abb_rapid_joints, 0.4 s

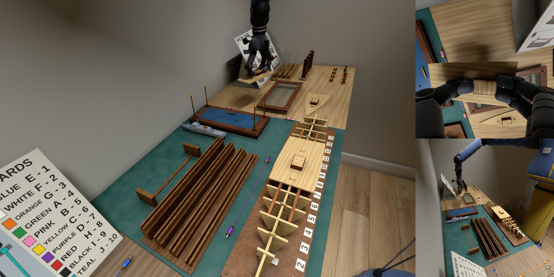R joints 94 64 -123 85 -60 3 -130, 716 -653 141, 1 -1 -100, -47 -88 0, 39, tips 0 -31 158, 15 30 159, -15 30 160. Torso joints 864. Base. Camera 571 337 509, 34 -73 -59, -93 -34 -12
MoveAbsJ [94.4,64.1,-123.5,85.2,-60.5,3.4,-130.1], vmax, fine, tool0;
g_MoveTo 38.8;
Set_thumb [0.0,-30.9,158.2];
Set_index [15.2,30.4,159.5];
Set_middle [-15.2,30.2,159.8];
Set_torso [864.3];
Set_base [0.0,0.0,0.0];

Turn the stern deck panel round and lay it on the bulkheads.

MoveAbsJ [92.2,70.1,-119.5,96.9,-62.7,-2.7,-97.9], vmax, fine, tool0;
g_MoveTo 23.9;
Set_thumb [0.0,-22.3,154.3];
Set_index [15.2,22.8,156.8];
Set_middle [-15.2,22.6,156.8];
